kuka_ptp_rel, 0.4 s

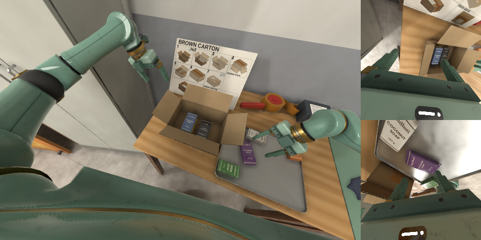R joints 57 65 -69 106 -107 80 52, 407 -261 97, -9 45 -89, -70 -67 -27, 70. L joints 73 44 -57 83 119 -106 -122, 562 239 216, 9 -36 -93, -18 -92 34, 110. Torso joints 339. Base. Camera 135 17 582, 54 14 -83, 25 -97 0

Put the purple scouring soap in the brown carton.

R: PTP_REL {A1 6.53, A2 -3.70, A3 -5.50, A4 1.26, A5 -9.45, A6 6.01, A7 -19.34}
